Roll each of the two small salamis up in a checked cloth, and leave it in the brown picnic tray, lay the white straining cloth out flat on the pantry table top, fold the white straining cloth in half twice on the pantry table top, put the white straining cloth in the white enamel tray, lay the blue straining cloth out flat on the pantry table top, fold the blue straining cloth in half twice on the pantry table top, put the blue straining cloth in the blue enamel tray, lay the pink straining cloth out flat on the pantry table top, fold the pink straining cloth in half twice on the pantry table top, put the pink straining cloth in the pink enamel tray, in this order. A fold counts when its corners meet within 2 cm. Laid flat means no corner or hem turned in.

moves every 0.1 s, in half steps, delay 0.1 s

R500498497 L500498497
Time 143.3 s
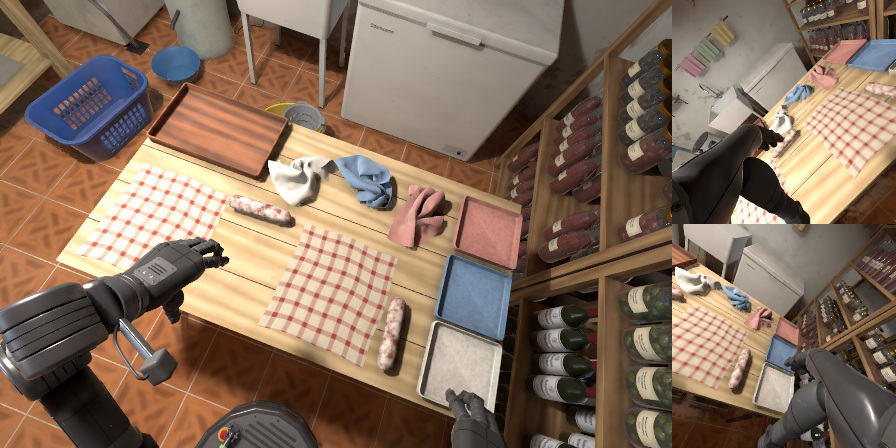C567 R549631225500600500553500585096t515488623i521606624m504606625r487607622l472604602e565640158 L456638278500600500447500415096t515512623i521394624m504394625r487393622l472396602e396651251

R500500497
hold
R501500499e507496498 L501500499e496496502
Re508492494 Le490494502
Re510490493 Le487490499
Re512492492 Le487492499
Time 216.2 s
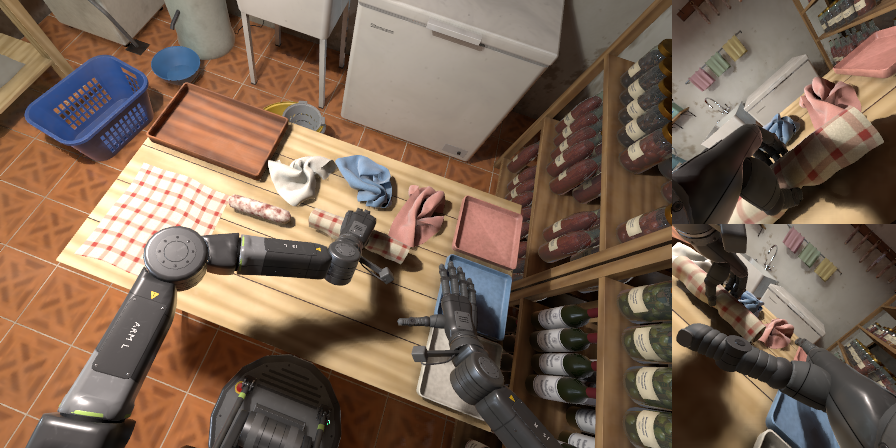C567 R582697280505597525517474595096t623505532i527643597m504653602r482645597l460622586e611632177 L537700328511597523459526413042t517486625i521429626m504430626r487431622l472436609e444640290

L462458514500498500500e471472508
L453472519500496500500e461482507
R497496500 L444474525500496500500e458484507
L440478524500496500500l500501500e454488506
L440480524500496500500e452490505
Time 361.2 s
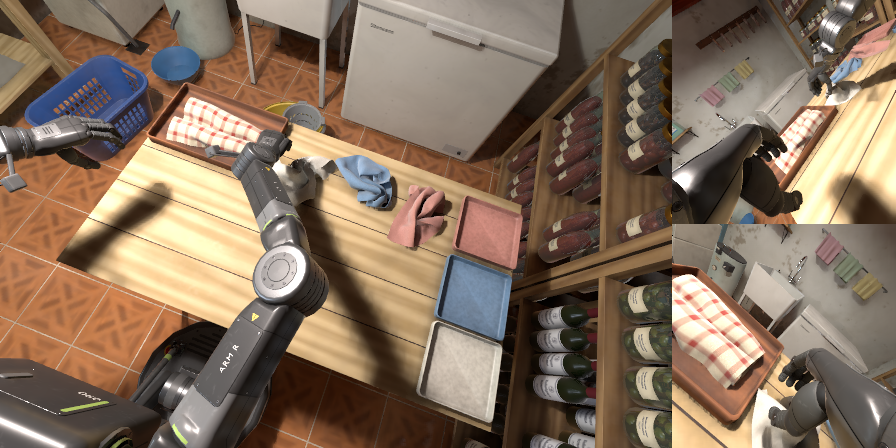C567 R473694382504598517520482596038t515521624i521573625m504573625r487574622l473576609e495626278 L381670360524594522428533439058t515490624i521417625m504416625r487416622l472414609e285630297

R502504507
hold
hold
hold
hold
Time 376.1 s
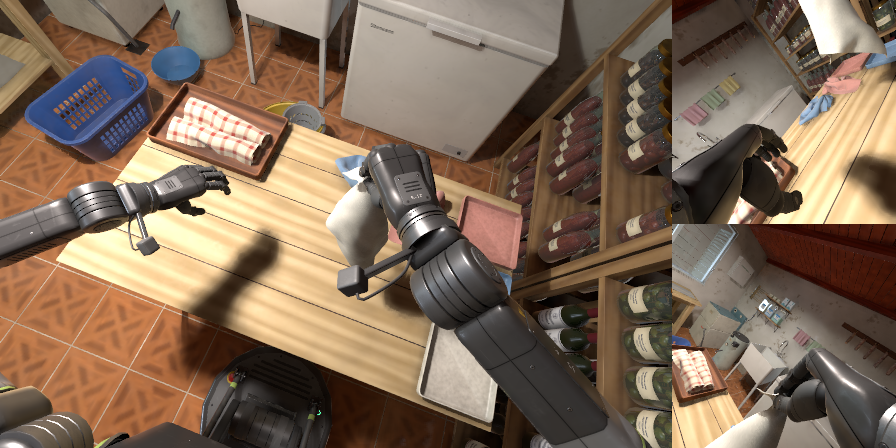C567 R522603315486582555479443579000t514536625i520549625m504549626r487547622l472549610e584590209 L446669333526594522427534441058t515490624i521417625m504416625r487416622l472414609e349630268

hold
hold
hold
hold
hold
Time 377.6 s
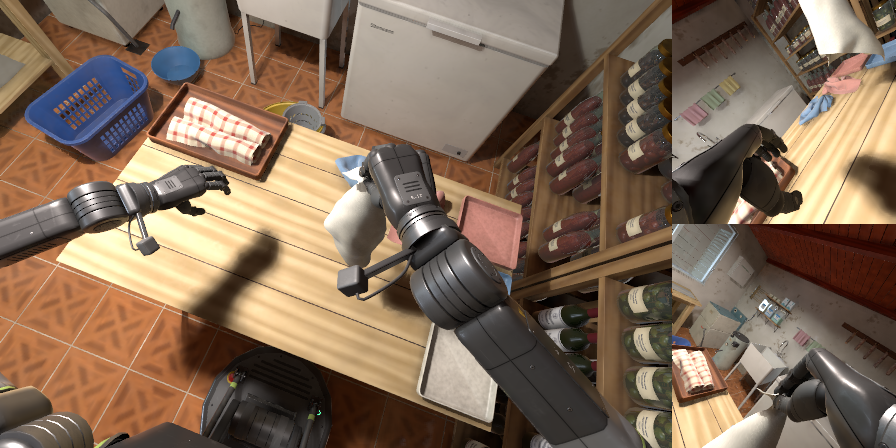C567 R522603315486582555479443579000t514536625i520549625m504549626r487547622l472549610e584590209 L446669333526594522427534441058t515490624i521417625m504416625r487416622l472414609e349630268

hold
hold
hold
hold
hold
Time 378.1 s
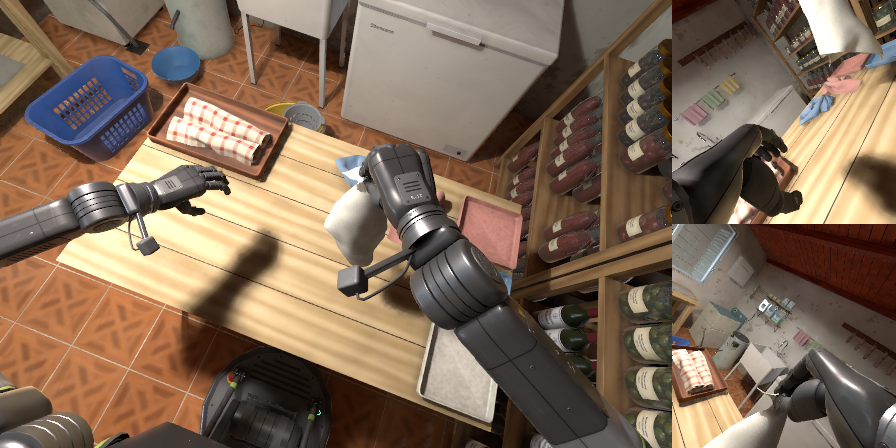C567 R522603315486582555479443579000t514536625i520549625m504549626r487547622l472549610e584590209 L446669333526594522427534441058t515490624i521417625m504416625r487416622l472414609e349630268

hold
hold
hold
hold
hold
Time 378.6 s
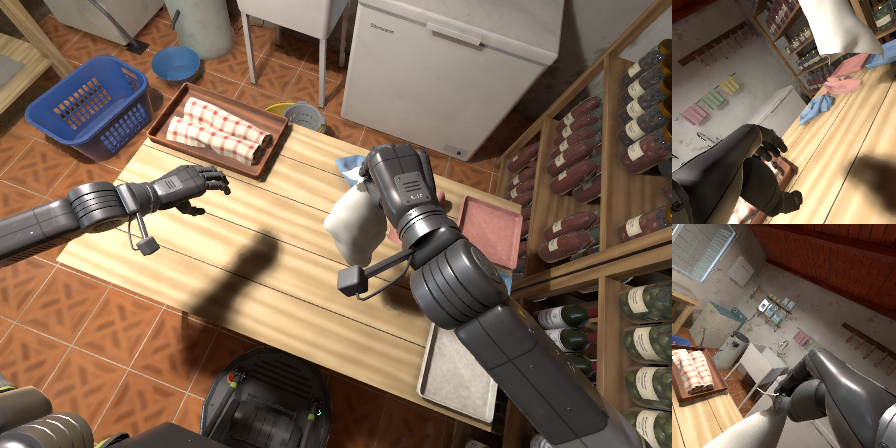C567 R522603315486582555479443579000t514536625i520549625m504549626r487547622l472549610e584590209 L446669333526594522427534441058t515490624i521417625m504416625r487416622l472414609e349630268

L503498497i500501500r500501500l500501500
L514500491494498495500m500501500r500504500l500504500
L528500485487494488500t500492500i500504500m500502500
L542502479479492481500t500498500i500502500r500502500l500502500
L550504475475492477500t500496500i500502500r500501500
L554506471472490477500t501487498i500508499m500505499
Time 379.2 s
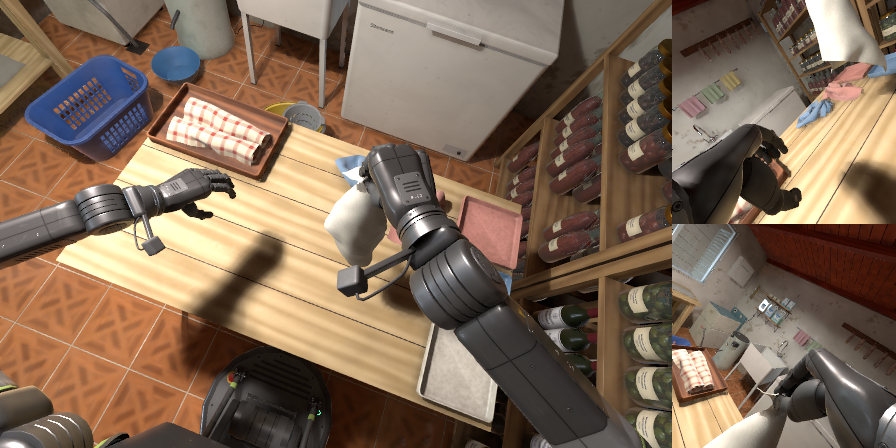C567 R522603315486582555479443579000t514536625i520549625m504549626r487547622l472549610e584590209 L451670331533593515432535436052t515485624i521419625m504418625r487419622l473418609e350630270

L557506471472490477500t500499500i500501500m500501500
L554506471474490476500t500503500m500502500
L554506471474490476500m500500501
L554506471474490476500
L557506471472490474500
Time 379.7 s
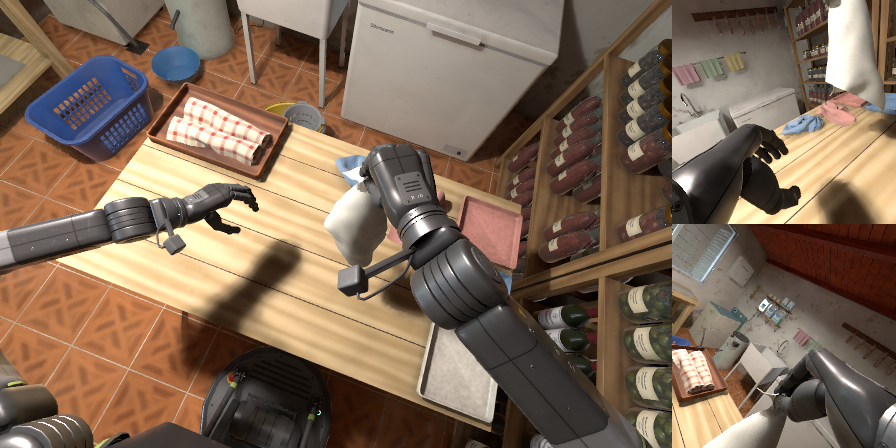C567 R522603315486582555479443579000t514536625i520549625m504549626r487547622l472549610e584590209 L466672323552586497445530422049t515484624i521421625m504420625r487420622l473418609e355633275

L554508471472490474500
L554508471472490474500
L555506469474490476500e525532520
L554506471474490476500
L553506470474490476500
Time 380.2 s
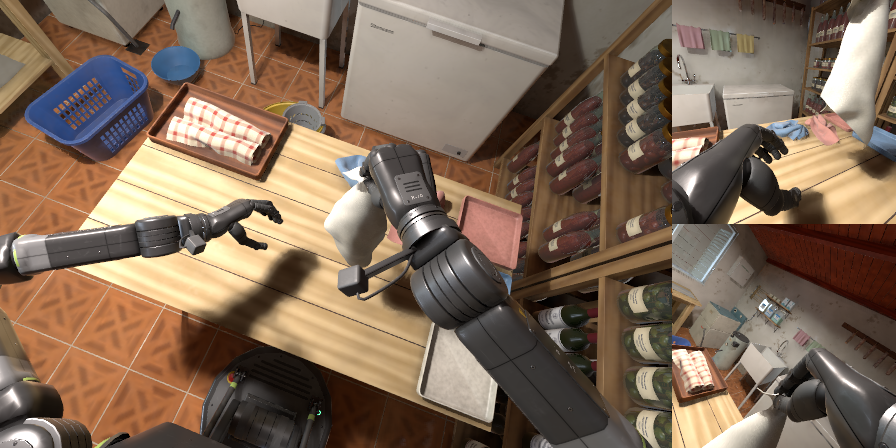C567 R522603315486582555479443579000t514536625i520549625m504549626r487547622l472549610e584590209 L479673316568571484457522412050t515486624i521421625m504420625r487420622l473418609e361640281

L553510470472490474500
L550510473475490474500
L547510475478490471500
L544510478482490467500
L540512480484492464500
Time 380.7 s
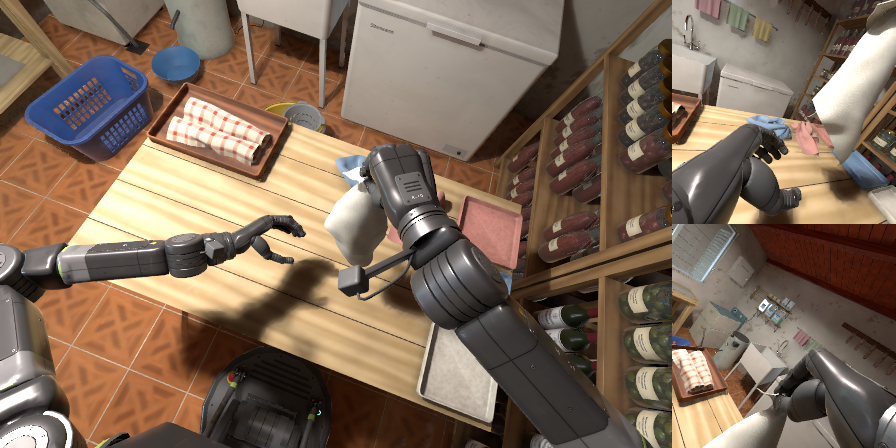C567 R522603315486582555479443579000t514536625i520549625m504549626r487547622l472549610e585590209 L494675309585547476469508405050t515486624i521421625m504421625r487420622l473418609e369656283

L539514481486492465500
L536512482487492467500e539604455
L538514483486490465500e546608444
L536514484486490465500
L529510486489492474500
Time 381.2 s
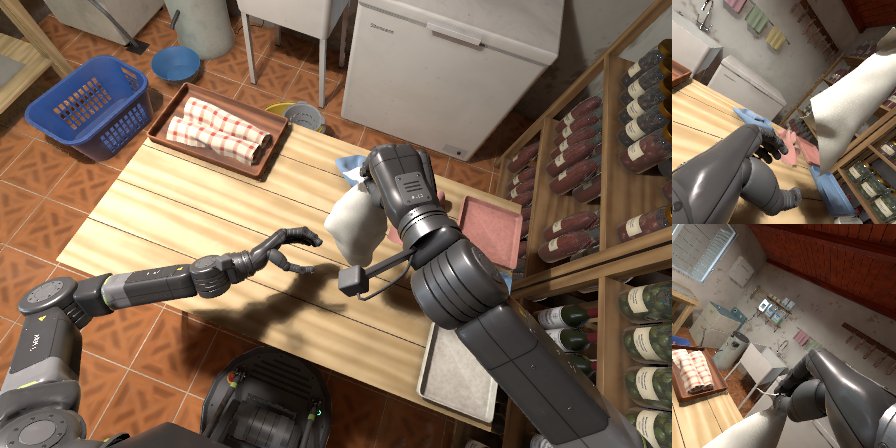C567 R522603315486582555479443579000t514536625i520549625m504549626r487547622l472549610e585590209 L505678304596516478477503403050t515486624i521421625m504421625r487420622l473418609e378682273

L519506491492496482500
L508502494497498492500
L503500497
hold
hold
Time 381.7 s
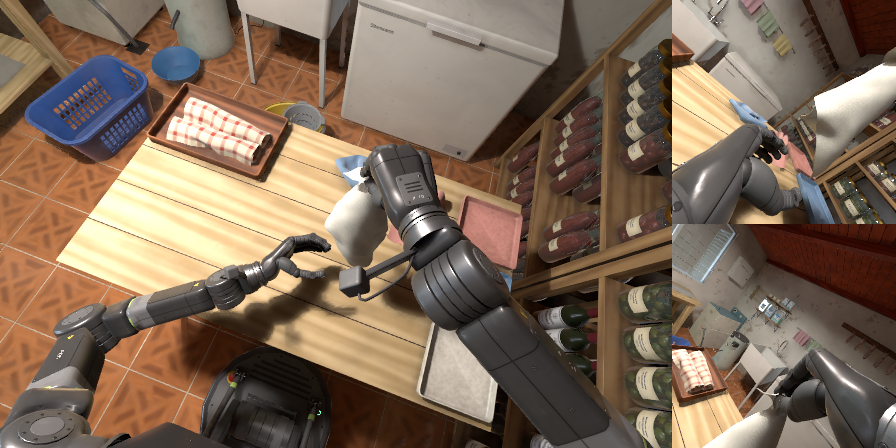C567 R522603314486582555479443579000t514536625i520549625m504549626r487547622l472549610e584590209 L509679303598501481481500402050t515486624i521421625m504421625r487420622l473418609e385695264

hold
hold
L499498499
L497498500
hold
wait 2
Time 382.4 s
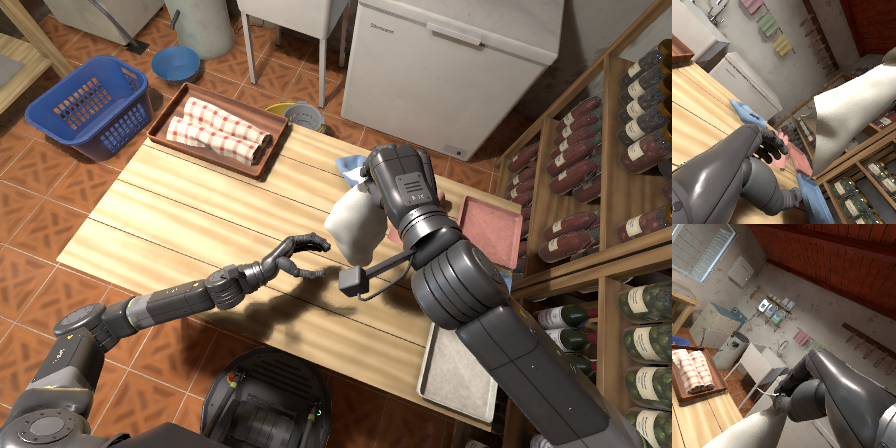C567 R522603315486582555479443579000t514536625i520549625m504549626r487547622l472549610e584590209 L509679303598501481481500402050t515486624i521421625m504421625r487420622l473418609e385694264

L511496494501494499500
L526496489501486499500
L540494483500480500500
L546494483500478500500
L549494485500482500500
